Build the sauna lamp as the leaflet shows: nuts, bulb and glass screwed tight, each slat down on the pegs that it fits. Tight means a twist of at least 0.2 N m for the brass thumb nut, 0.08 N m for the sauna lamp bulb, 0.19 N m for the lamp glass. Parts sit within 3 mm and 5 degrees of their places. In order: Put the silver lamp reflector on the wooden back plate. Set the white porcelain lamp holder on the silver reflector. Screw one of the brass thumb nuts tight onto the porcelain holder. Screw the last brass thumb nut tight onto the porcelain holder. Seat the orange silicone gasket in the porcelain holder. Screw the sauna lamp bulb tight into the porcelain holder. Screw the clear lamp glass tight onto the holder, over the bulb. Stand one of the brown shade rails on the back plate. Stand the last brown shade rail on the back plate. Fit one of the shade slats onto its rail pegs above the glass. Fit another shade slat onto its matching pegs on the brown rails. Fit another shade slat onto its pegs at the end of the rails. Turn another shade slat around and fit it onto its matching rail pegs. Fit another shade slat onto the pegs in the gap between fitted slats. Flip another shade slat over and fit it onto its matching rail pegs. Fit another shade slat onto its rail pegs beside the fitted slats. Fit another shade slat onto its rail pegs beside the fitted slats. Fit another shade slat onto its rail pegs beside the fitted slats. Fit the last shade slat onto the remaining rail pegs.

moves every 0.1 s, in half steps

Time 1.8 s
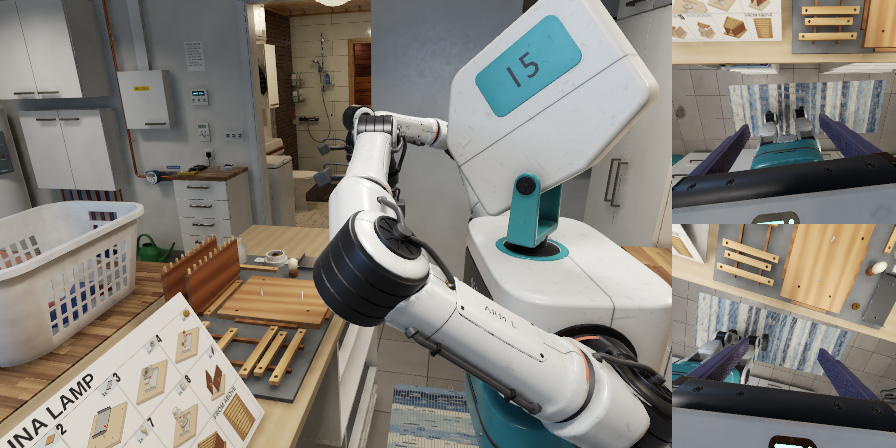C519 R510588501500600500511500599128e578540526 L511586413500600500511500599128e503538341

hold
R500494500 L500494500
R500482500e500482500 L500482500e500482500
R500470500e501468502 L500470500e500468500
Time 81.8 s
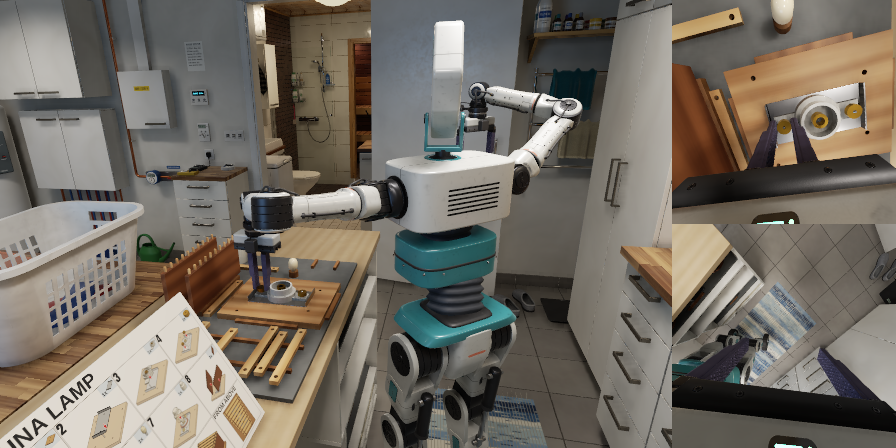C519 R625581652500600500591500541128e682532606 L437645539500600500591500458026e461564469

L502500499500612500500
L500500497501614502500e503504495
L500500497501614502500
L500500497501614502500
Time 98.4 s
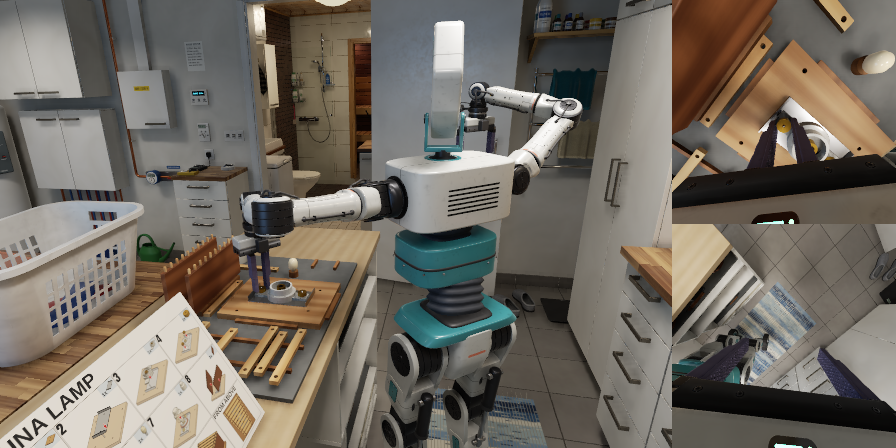C519 R625581652500600500591500541128e682532606 L437645538500600500585500553025e461566468

hold
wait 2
L500500500500500500514
L500500500500500500505
hold
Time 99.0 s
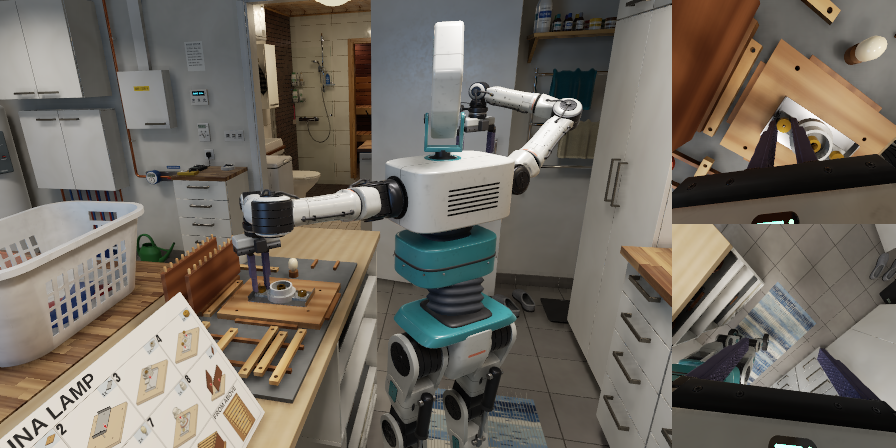C519 R625581652500600500591500541128e682532606 L437645538500600500588500547025e461566468

hold
hold
hold
L500500500500478500500
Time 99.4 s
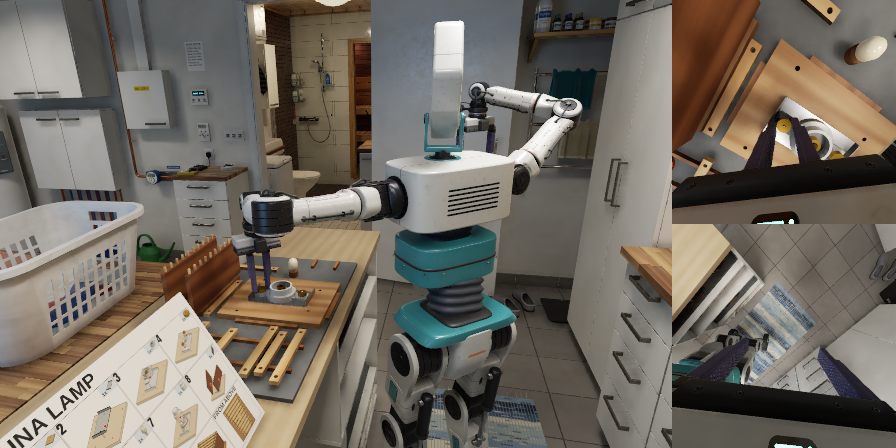C519 R625581652500600500591500541128e682532606 L437645538500600500587500549030e461566468

L500500500500434500500
L500500500500400500500e500502500
L500500500500390500500
L500500500500388500500
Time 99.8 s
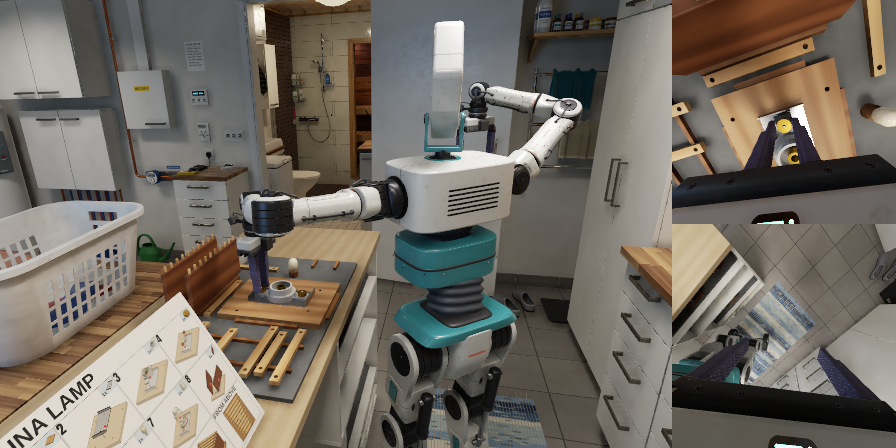C519 R625581652500600500591500541128e682532606 L437645538500600500530500595030e461565468

L500500500500388500500e500500500
L500500500500388500500
L500500500500388500500
L500500500500388500500e500500500
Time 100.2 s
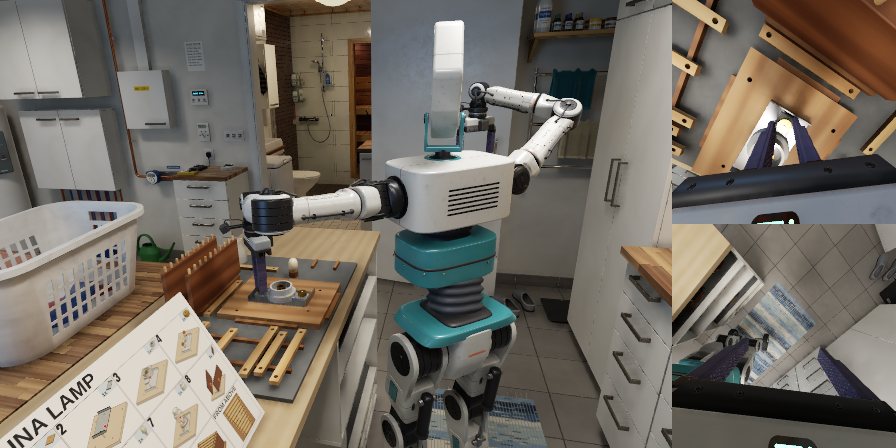C519 R625581652500600500591500541128e682532606 L437645538500600500447500585030e461565468

L501500502500390500500
L500500500500390500500
L500500500501388502500e502500499
L500500500501388502500
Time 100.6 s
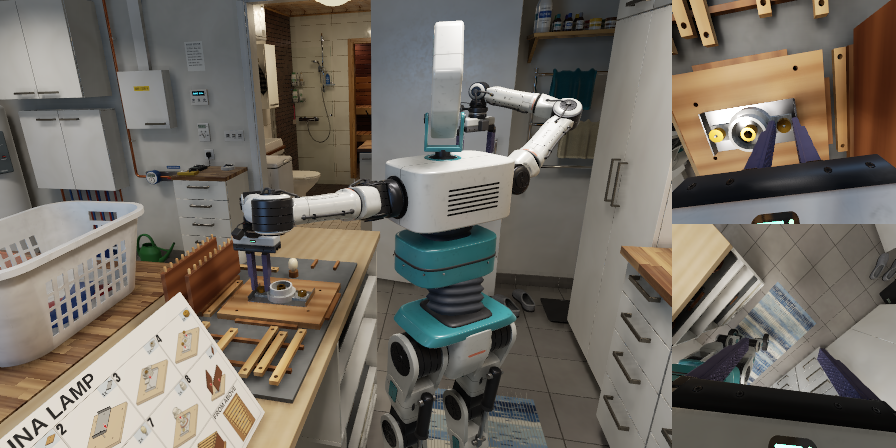C519 R625581652500600500591500541128e682532606 L437645538500600500401500515030e461565468

L500500500500388500500
L500500500500388500500e500502500
L500500500500388500500
L500500500500388500500
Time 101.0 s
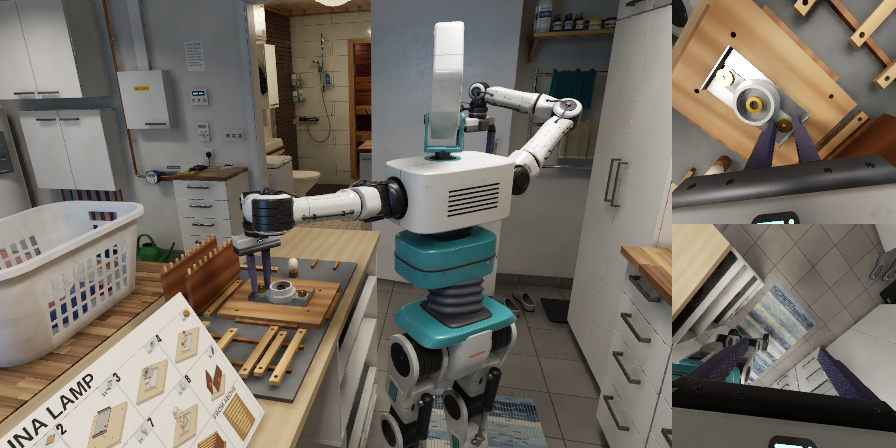C519 R625581652500600500591500541128e682533606 L437645538500600500425500434030e461565468

L500502500500390500500
L500500500500390500500e500502497
L500500500500388500500
L500500500500388500500
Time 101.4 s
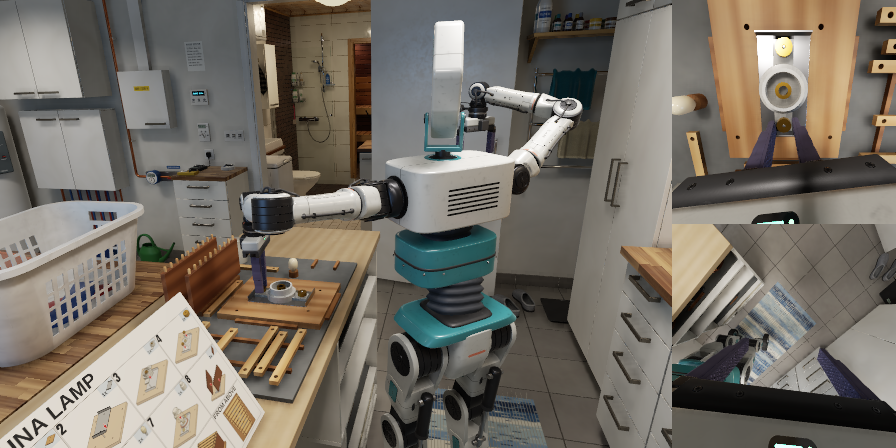C519 R625581652500600500591500541128e682532606 L437646538500600500501500400030e461564468

L500500500500388500500
L500500500500388500500e500504500
L500500500500388500500
L501500502500410500500
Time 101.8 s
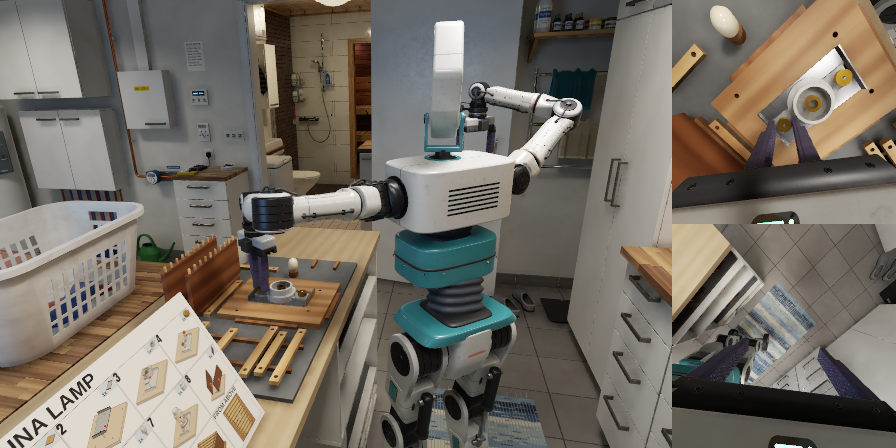C519 R625581652500600500591500541128e682532606 L437645538500600500575500434030e461564468

L500500500500456500500
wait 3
L500500500500500500485
hold
hold
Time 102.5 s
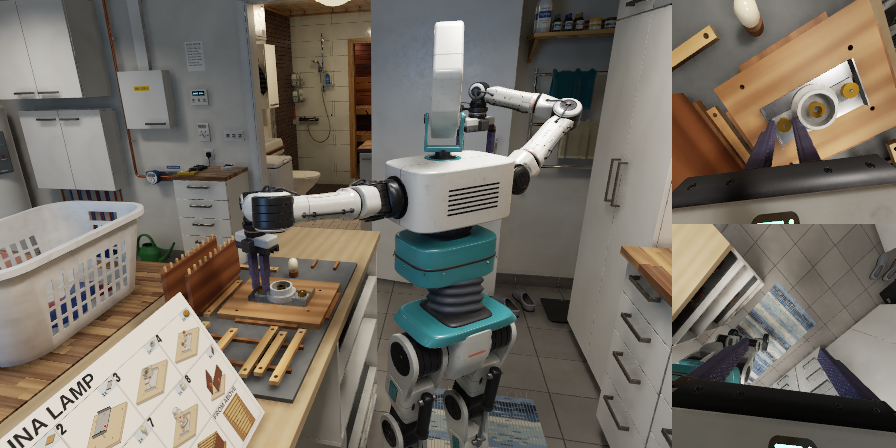C519 R625581652500600500591500541128e682532606 L437645538500600500582500443030e461563468

hold
hold
hold
L500500500500522500500
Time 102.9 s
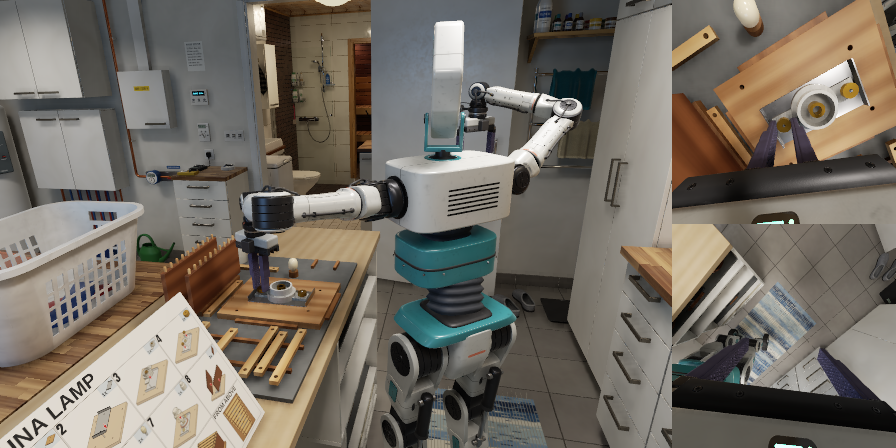C519 R625581652500600500591500541128e682532606 L437645538500600500581500441026e461563468

L500500500500566500500
L500500500500600500500e498508501
L500500500500610500500
L500500500500612500500
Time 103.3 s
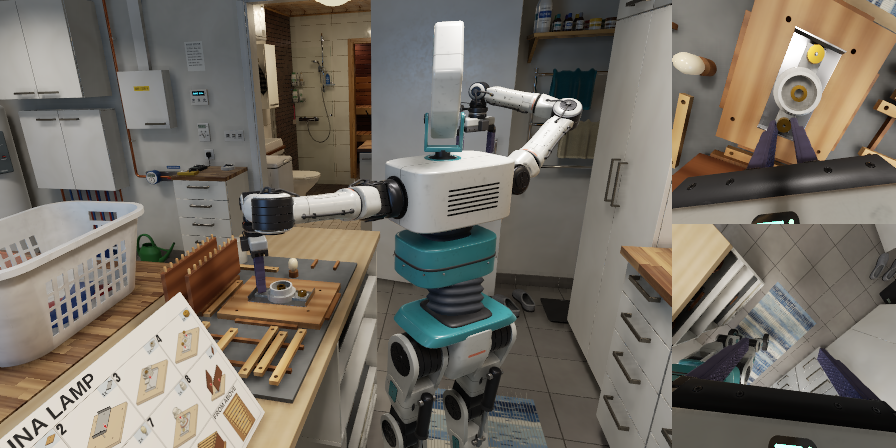C519 R625581652500600500591500541128e682533606 L437645538500600500519500402026e461564468

L500500500500612500500
L500500500500612500500e500504497
L500500500500612500500
L500500500500610500500
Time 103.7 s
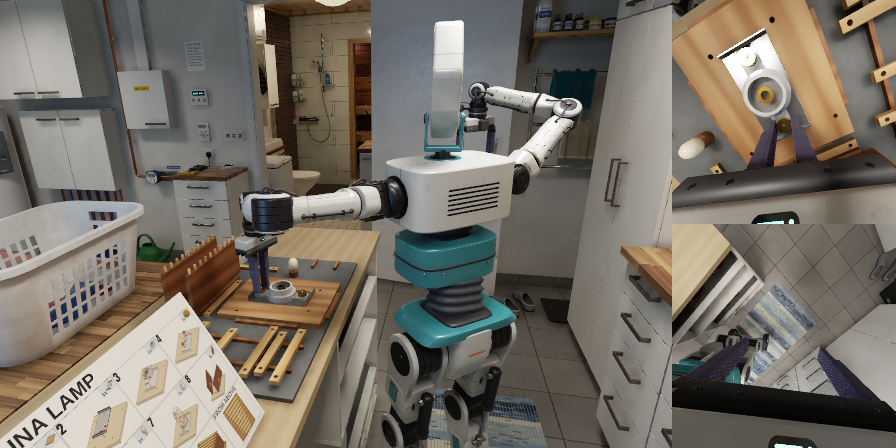C519 R625581652500600500591500541128e682532606 L437645538500600500438500422026e461564468

L500500500500610500500e500502500
L500500500500612500500
L502500499500612500500
L502500499500612500500e502504496
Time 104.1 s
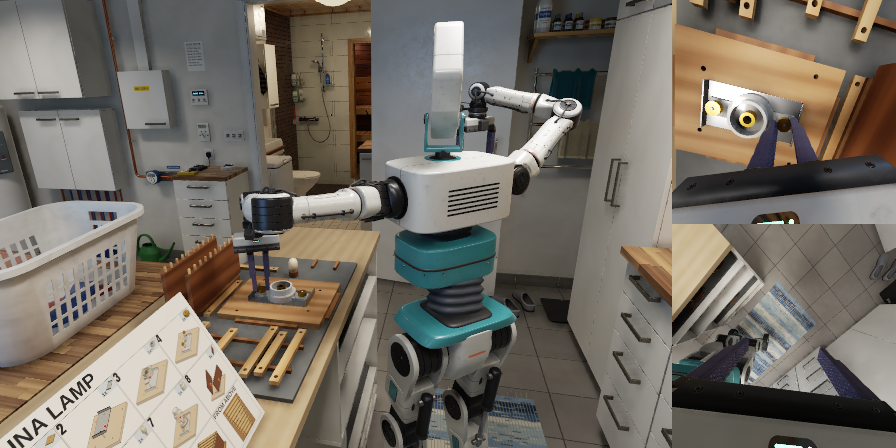C519 R625581652500600500591500541128e682533606 L437645538500600500400500496025e461564468

L500500497500612500500
L499500498500612500500
L499500498500612500500
L499500498498612501500e498504501
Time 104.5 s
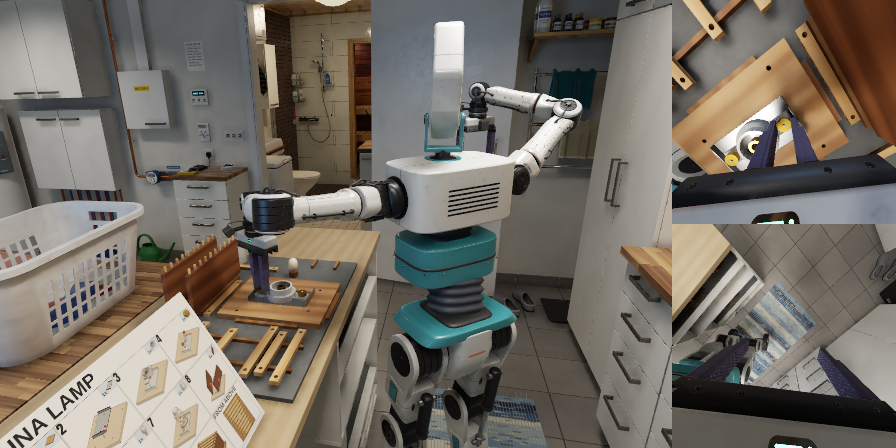C519 R626581652500600500591500541128e682533606 L437645538500600500432500574025e461564468

L499500498498610501500
L499500498500610500500
L497500500500612500500e498506501
L497500500500612500500
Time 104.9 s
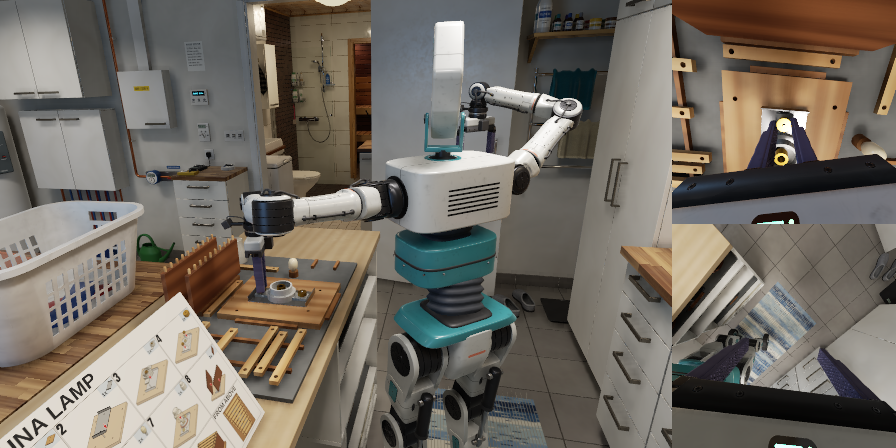C519 R625581652500600500591500541128e682532606 L437645538500600500512500599025e461565468

L497500500500612500500
L497500500500612503500
L498500501501610502500e500508500
L498500501500590500500
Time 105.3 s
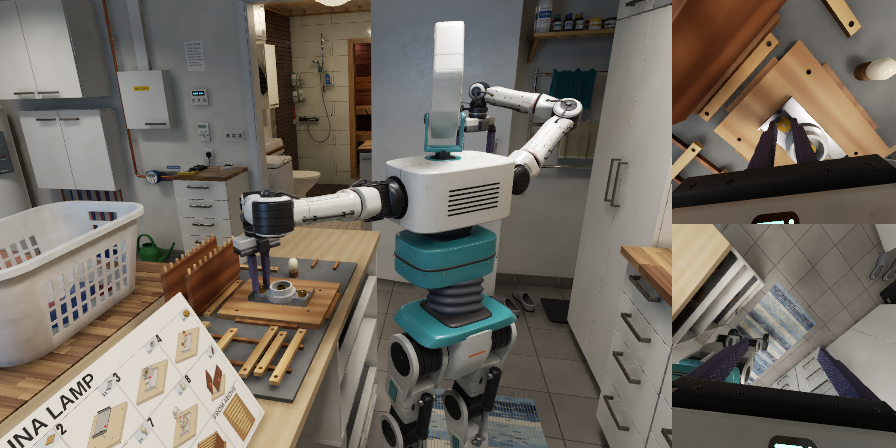C519 R625581652500600500591500541128e682533606 L437645538500600500581500558025e461566468

L498500501500546500500
hold
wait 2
L500500500500500500515
L500500500500500500506
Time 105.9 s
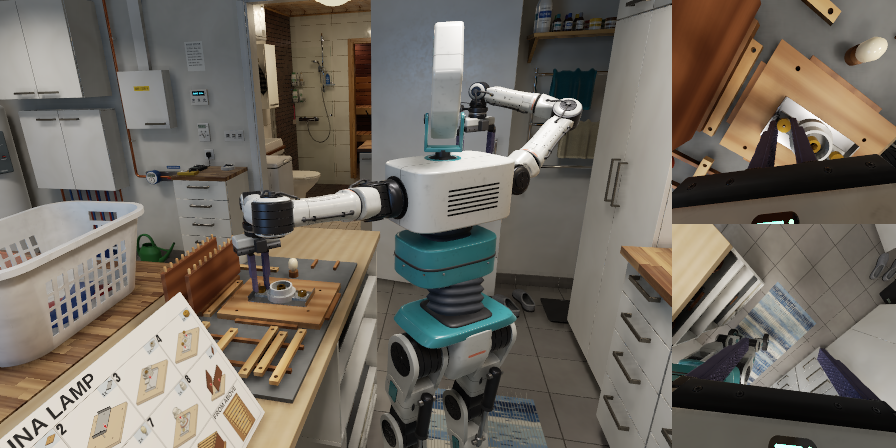C519 R625581652500600500591500541128e682533606 L437645538500600500588500548024e461566468

hold
hold
hold
hold
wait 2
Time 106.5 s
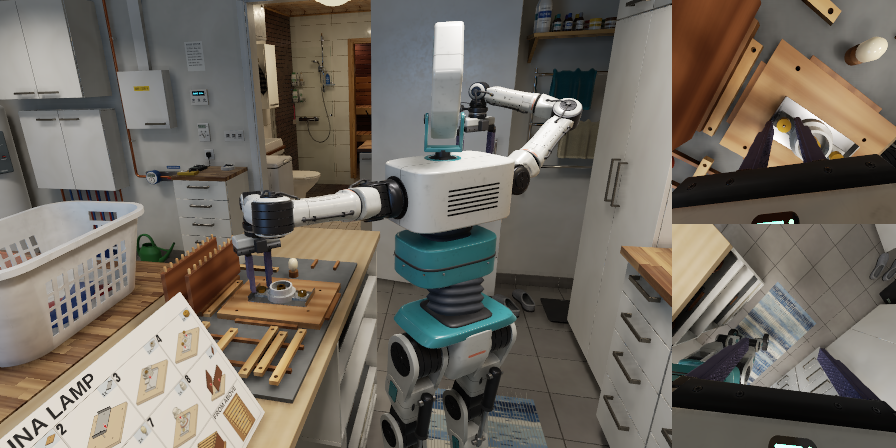C519 R625581652500600500591500541128e682533606 L437645538500600500588500548039e461566468

hold
hold
L500500500500492500500
L500500500500452500500
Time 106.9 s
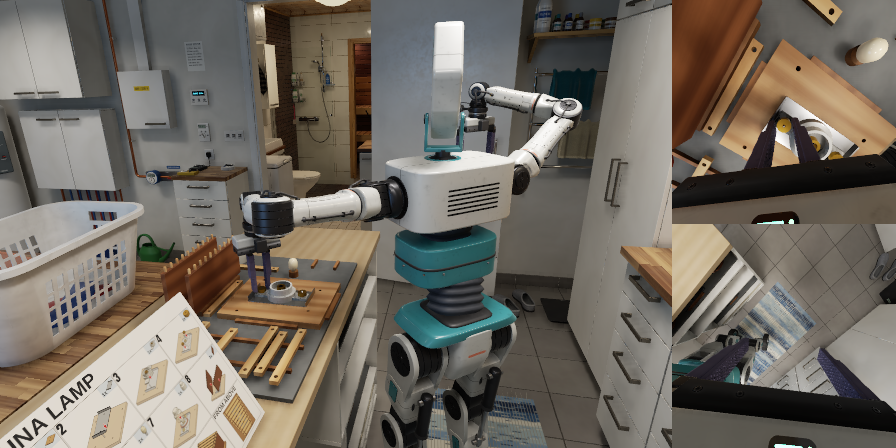C519 R625581652500600500591500541128e682533606 L437645538500600500587500550030e461566468

L500500500500410500500
L500500500500394500500
L500500500500390500500e500502500
L500500500500388500500
